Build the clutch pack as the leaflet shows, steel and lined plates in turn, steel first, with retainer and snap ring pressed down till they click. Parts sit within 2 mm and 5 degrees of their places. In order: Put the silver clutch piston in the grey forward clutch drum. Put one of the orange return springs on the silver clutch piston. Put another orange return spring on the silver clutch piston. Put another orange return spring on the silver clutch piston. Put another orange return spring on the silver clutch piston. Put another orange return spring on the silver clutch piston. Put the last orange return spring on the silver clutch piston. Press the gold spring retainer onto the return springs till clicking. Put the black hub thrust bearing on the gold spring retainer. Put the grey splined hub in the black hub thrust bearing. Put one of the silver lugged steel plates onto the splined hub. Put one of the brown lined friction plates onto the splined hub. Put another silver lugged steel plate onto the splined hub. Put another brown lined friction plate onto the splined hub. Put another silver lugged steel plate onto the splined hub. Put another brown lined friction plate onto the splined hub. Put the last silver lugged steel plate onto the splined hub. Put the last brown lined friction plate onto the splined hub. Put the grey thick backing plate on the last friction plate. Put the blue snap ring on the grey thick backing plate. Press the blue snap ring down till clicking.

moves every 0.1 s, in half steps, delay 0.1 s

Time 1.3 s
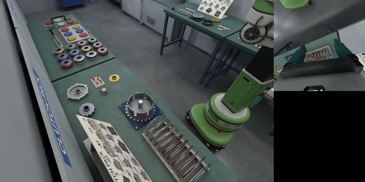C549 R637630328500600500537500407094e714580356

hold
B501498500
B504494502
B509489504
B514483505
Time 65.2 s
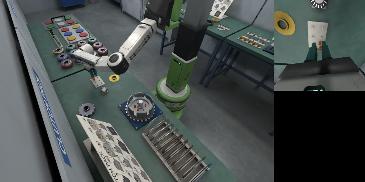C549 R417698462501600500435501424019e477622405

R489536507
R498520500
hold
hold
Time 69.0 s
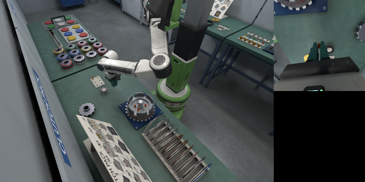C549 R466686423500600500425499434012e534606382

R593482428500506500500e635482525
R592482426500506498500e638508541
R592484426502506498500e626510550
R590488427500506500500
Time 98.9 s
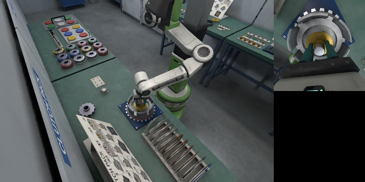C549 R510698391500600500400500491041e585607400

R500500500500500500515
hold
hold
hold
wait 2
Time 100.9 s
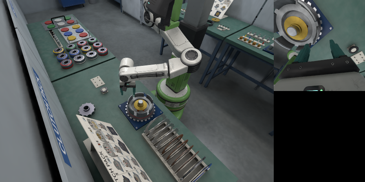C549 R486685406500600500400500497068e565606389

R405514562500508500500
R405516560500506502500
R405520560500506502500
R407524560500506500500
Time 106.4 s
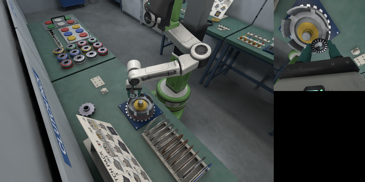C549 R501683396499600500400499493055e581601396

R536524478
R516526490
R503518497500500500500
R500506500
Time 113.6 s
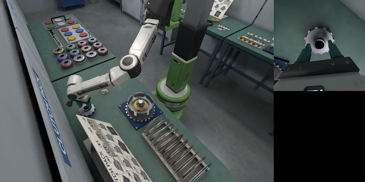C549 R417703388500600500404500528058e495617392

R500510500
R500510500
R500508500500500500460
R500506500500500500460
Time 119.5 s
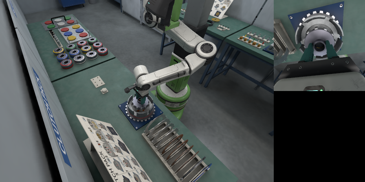C549 R509687391501600500443501582042e587603401

R500506502
R500504502
R500504500
R500506500
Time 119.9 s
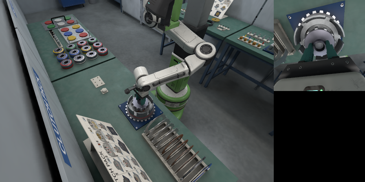C549 R509690391501600500443500582042e587604401

R500506500
R500504500
R500502500
R500500500
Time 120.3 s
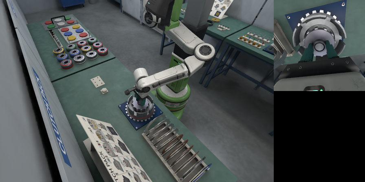C549 R509692391501600500443501582042e586605401

R500498500
hold
hold
R500494500
hold
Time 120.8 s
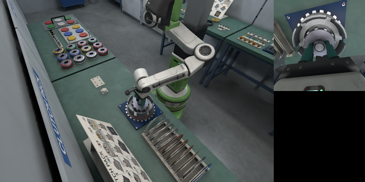C549 R509692391500600500443500582042e586606401

hold
hold
R500500500500500500516
hold
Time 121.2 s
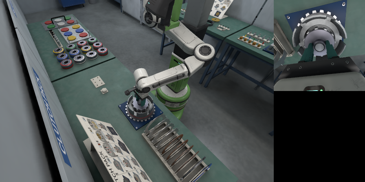C549 R509692391501600500443501582042e586606401

hold
hold
hold
hold
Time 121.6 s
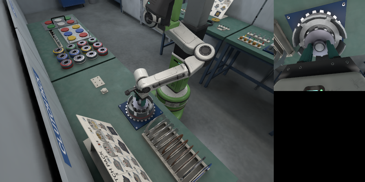C549 R509692391500600500443500582052e586606401

hold
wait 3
R500492502
R500484502
R500468500
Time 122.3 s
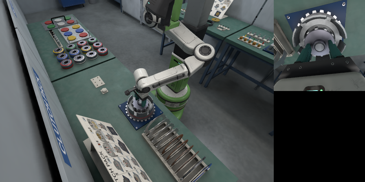C549 R509692391501600500443500582058e586606401

R500458500
R500462500
R500472502
R500486500
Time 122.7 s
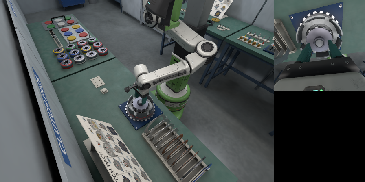C549 R509685391501600500443501582058e587601401

hold
hold
hold
hold
B499501500
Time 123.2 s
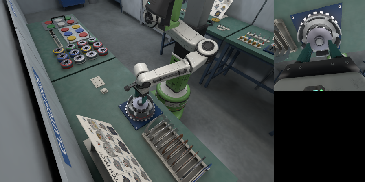C549 R509683391501600500443501582058e587600401

B497504500
B495507500
B493510500
B491512500
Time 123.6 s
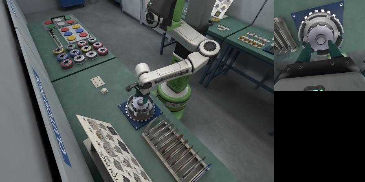C549 R512683390501600500443501582058e589600400

B489515500
B487518500
B486520500
B484522500
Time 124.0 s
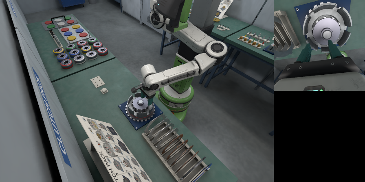C549 R520683387501600500443501582058e597600398

B482525499
B480527499
B479529500
B478531500
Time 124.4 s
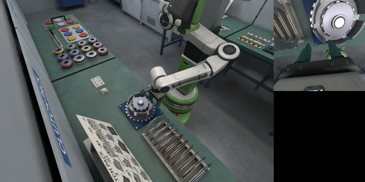C549 R533683383501600500443501582058e609600393

B476532500
B475534500
B474536500
B473537500
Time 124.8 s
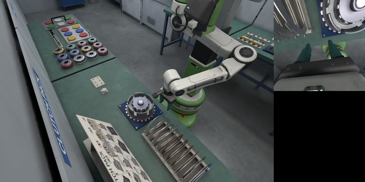C549 R550683377501600500443501582058e625600388

B473537500
B472538499
B472539499
B472539500
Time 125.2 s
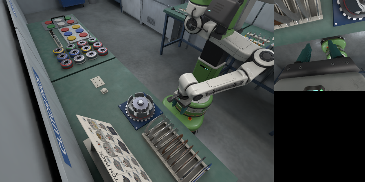C549 R569683371501600500443501582058e644600381

B471539500
B471539500
B472539500
B473538500
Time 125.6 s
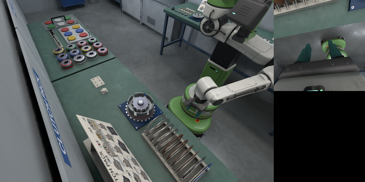C549 R589683364501600500443500582058e664600375

B473537500
B473537499
B474536499
B475534500
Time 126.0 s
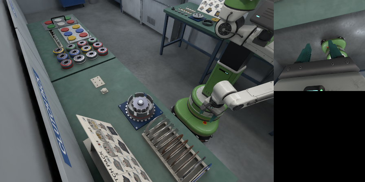C549 R608683358501600500443500582058e683600368

B476532500
B477531500
B479530500
B481527500
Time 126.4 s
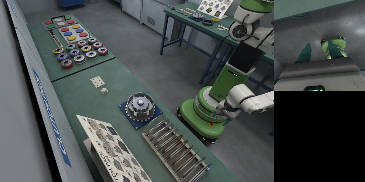C549 R624683352501600500443500582058e700600362

B482525500
B483523500
B485520500
B487517500
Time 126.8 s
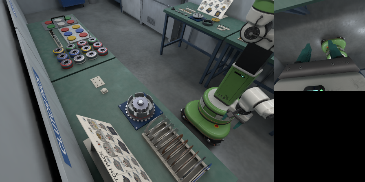C549 R637683348501600500443500582058e713600358

B489515500
B491513500
B493510500
B495507499
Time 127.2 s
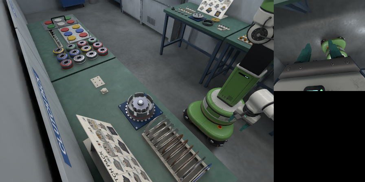C549 R644683345501600500443500582058e721600355

B497504500
hold
hold
R486500503498500502460
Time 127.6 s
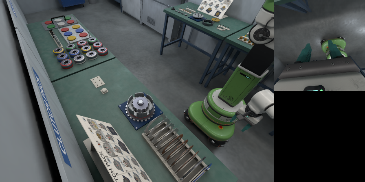C549 R645683345501600500443500582058e724600354

R470500505497500505500
R443500511493500508500
R419500514490500512500
R402498518489500517500
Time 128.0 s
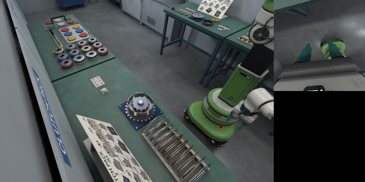C549 R637683346497600497443501582056e720602352

R391498518488500519500
R387498519486500520500
R387498519484500522500
R387496519485500524500
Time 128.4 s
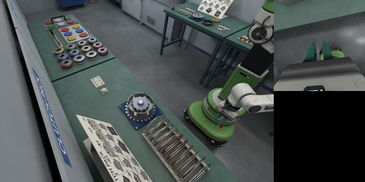C549 R615683350484598488443501582020e707609346

R386496521485500524500
R386496521483500526500
R388496521481500527500e426552500
R388496523480500529500
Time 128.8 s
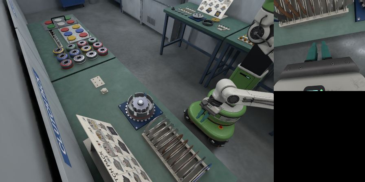C549 R591683354467592477443500582018e691617342

R389496525478500530500
R393496524478500531500
R398494523478500531500
R409494522478500531500
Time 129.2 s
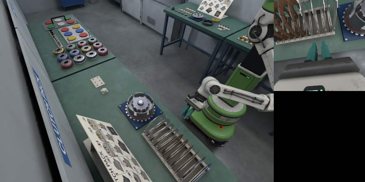C549 R568682359449579465443500582018e675628344

R417496523478500531500e458556532
R432496517476500532500
R445496512478500531500
R462498506483500524500
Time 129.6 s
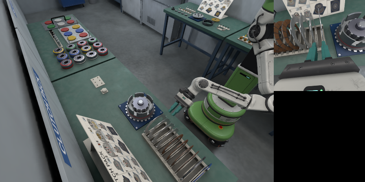C549 R552681363434559454443500582018e665638350

R478502501489500515500
R489502498
hold
hold
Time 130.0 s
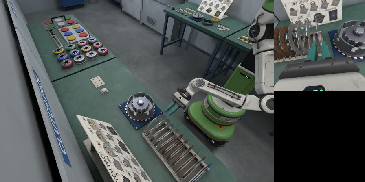C549 R548681363429550451443500582018e664643353

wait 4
R502500498
hold
hold
hold
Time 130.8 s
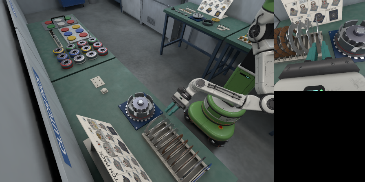C549 R548681363429550451443500582018e664643353

R498500500
R496500499
R494502499
R493502497
R493504497
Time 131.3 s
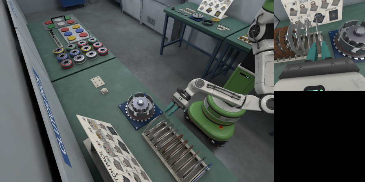C549 R547682363429550451443500582018e663643353

R493504495
R493504495
R493504495
R493504495
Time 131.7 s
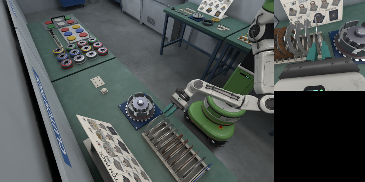C549 R545683362429550451443500582018e662643353

R493504495
R493504495
R493504497
R493504497500500500482
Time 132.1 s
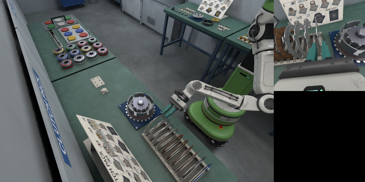C549 R544684361429550451443500582018e661643353

R495504497
R497502497
hold
hold
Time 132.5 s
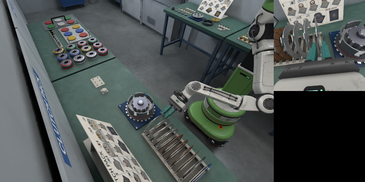C549 R543684360429550451443500582013e660643353

hold
hold
hold
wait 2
R498484502
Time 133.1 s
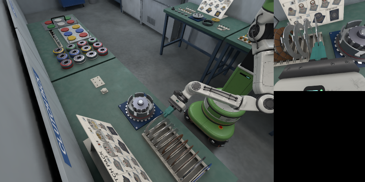C549 R543684360429550450443501582002e660643353

R498468502
R498448500
R498438502498502502500e498480484
R497436505489508498500e493470479
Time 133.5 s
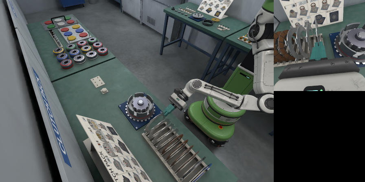C549 R543679360430551450443501582002e659640352

R496442509478514493500e482460475
R491450516469518489500e470456478
R486460528466520487500
R482472537466518487500
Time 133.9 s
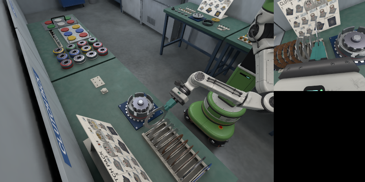C549 R542667362428548450450514586002e656633347

R480482541466518487500
R479490544464518487500
R479494544464518487500
R477498546466516487500
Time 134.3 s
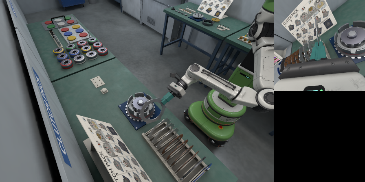C549 R538663370426543449465540585002e645626346

R479502546466516487500
R479504546464516487500
R479504544464514487500
R479506544466514487500
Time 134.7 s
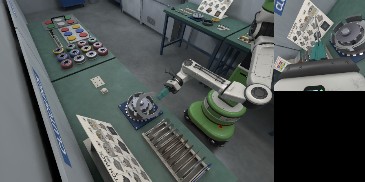C549 R533664379424538448479563575002e632622348

R479510544466514485500
R479510544464514485500e441492531
R481514543464512485500
R482518541464512487500
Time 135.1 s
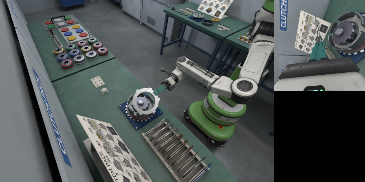C549 R529666388422533447494581558002e619619353

R482520539464512487500
R484524536464512485500
R485530534464512485500
R487536525464510485500
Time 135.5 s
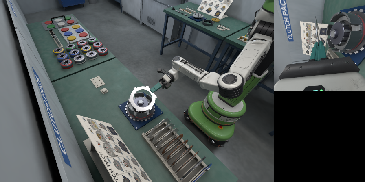C549 R525670396420527446507593536002e608617361

R490540519466508487500
R496536511477506491500
R499530506
R500518502
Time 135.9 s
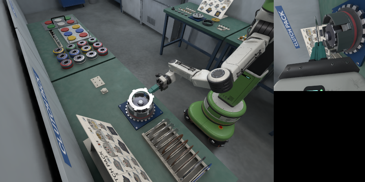C549 R523678401419522445518597514002e601618369

R500506502500500500500
hold
hold
hold
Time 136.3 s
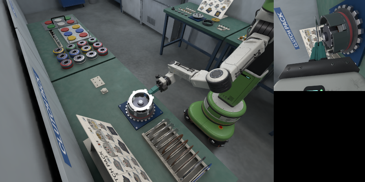C549 R523681401420523445519597513002e600620370

R502504500498500502500
R502510498497500503500
R502514498
R500514500
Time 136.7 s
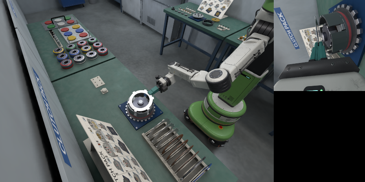C549 R523682400419522445518598512002e601620370

R500516502
R500516500
R502516500
R502514500500500500510
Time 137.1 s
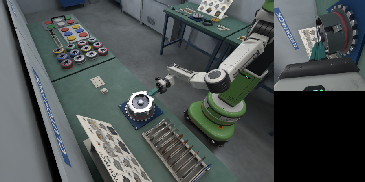C549 R523686400419522445518598512002e601622372

R500512500500500500507
R500510500
R500506500
R500504502
